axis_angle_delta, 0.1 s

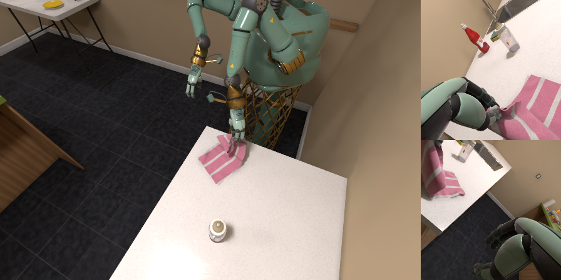R 383 30 134, 0 0 -100, 77 64 0, 36, tips 13 15 104, 18 64 105, 3 64 105. L 315 306 132, 3 0 -100, 2 -100 0, 0, tips 14 -36 103, 17 -50 105, 3 -47 104. Camera 539 676 714, -19 -54 -82, -94 33 0

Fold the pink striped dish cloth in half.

right position: 0.0 0.0 0.0; rotation: 1.00 0.02 -0.08 0.1; gripper: 3.7; thumb: -0.1 -0.1 0.0; index: 0.0 0.0 0.0; middle: 0.0 0.0 0.0
left position: 1.0 -0.3 -1.0; rotation: -0.01 0.01 -1.00 4.5; thumb: 0.1 -1.5 -0.7; index: -0.1 1.4 -0.5; middle: 0.0 0.4 -0.2
